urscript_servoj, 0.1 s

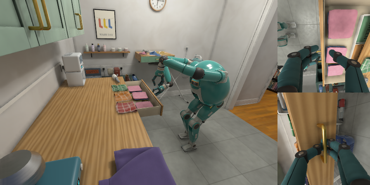R joints 127 40 -130 116 -164 77 141, 600 -98 794, 89 0 -46, -46 0 -89, 0, tips 0 -3 143, 12 1 145, -12 1 145. L joints 123 44 -71 68 -84 94 48, 623 64 979, 10 -9 -99, 99 -7 10, 27, tips 0 23 145, 12 -21 147, -12 -21 147. Torso joints 378. Base. Camera 1082 1082 1433, -24 -86 -44, -97 25 3
servoj([2.2115, 0.6925, -2.2634, 2.0306, -2.8665, 1.3441, 2.4623]) # right
rq_move(255) # right
set_thumb([0.000, -0.003, 0.143]) # right
set_index([0.012, 0.001, 0.145]) # right
set_middle([-0.012, 0.001, 0.145]) # right
servoj([2.1497, 0.7697, -1.2306, 1.1859, -1.4592, 1.6402, 0.8420]) # left
rq_move(201) # left
set_thumb([0.000, 0.023, 0.145]) # left
set_index([0.012, -0.021, 0.147]) # left
set_middle([-0.012, -0.021, 0.147]) # left
set_torso([0.378])
set_base([0.000, 0.000, 0.0000])

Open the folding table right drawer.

servoj([2.2149, 0.6938, -2.2622, 2.0425, -2.8642, 1.3506, 2.4627]) # right
set_thumb([0.000, 0.017, 0.130]) # right
set_index([0.012, -0.016, 0.134]) # right
set_middle([-0.012, -0.016, 0.134]) # right
servoj([2.1497, 0.7717, -1.2301, 1.1907, -1.4590, 1.6402, 0.8448]) # left
rq_move(200) # left
set_thumb([0.000, 0.022, 0.146]) # left
set_index([0.012, -0.022, 0.146]) # left
set_middle([-0.012, -0.021, 0.146]) # left
set_base([-0.005, 0.000, 0.0000])
